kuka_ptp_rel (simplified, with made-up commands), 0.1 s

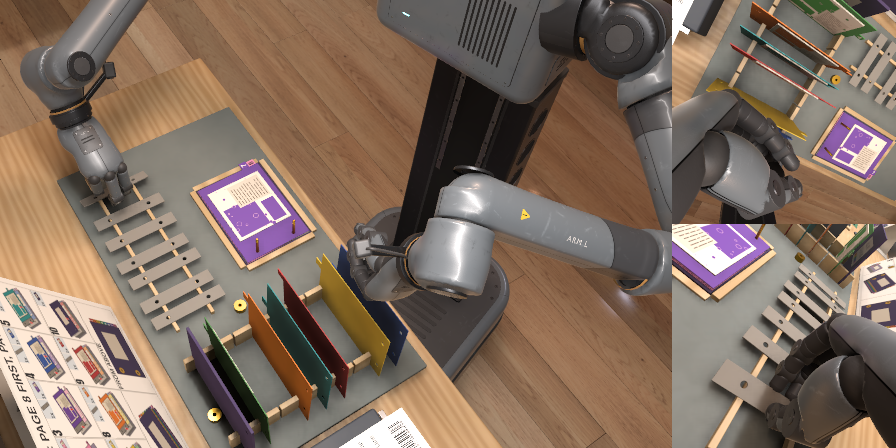R joints 15 66 -27 89 103 -64 -72, 498 -369 32, 0 0 -100, 26 97 0, 9, tips 17 34 122, 25 60 124, 6 60 123, -13 41 58. L joints 30 57 -23 125 99 -91 111, 432 85 257, -50 -79 -36, -34 -20 92, 5, tips 17 -36 124, 24 -58 124, 6 -58 124, -14 -58 121. Torso joints 730. Camera 903 357 1091, -47 -31 -83, -63 78 6

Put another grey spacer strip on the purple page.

R: PTP_REL {A1 -0.36, A2 1.04, A3 0.45, A4 1.25, A5 0.52, A6 0.00, A7 0.66}
R: GRIP(0.0)
L: PTP_REL {A1 -0.10, A2 0.06, A3 0.06, A4 0.06, A5 0.01, A6 0.03, A7 -0.05}
